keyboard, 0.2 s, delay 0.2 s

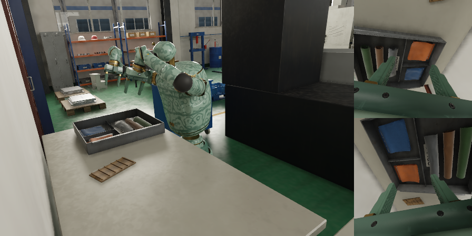R -448 260 1533, -15 93 -34, 80 31 51, 70. L -259 260 1244, -36 93 1, -81 -31 -51, 70. Base. Camera 570, -2 32 95, 100 7 0

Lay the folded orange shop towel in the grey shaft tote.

esc
